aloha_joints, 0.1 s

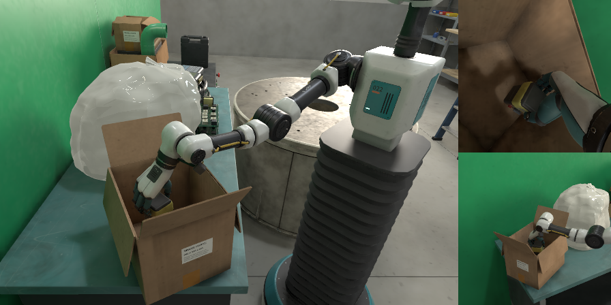R joints 62 8 35 -3 -70 -14, 675 -359 144, -19 -23 -95, 98 4 -20, 58, tips 15 12 125, 21 85 125, 4 85 125, -12 84 122, -27 80 109. Torso joints 430. Camera 1055 236 755, -64 -56 -53, -68 73 6
[1.078, 0.146, 0.614, -0.046, -1.214, -0.244, 0.61, 0.015, 0.012, 0.125, 0.021, 0.085, 0.125, 0.004, 0.085, 0.125, -0.012, 0.084, 0.122, -0.027, 0.080, 0.109, 0.430]

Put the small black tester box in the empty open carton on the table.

[1.078, 0.159, 0.498, -0.018, -1.085, -0.259, 0.45, 0.017, 0.056, 0.111, 0.020, 0.058, 0.121, 0.005, 0.069, 0.122, -0.013, 0.077, 0.121, -0.027, 0.080, 0.109, 0.430]
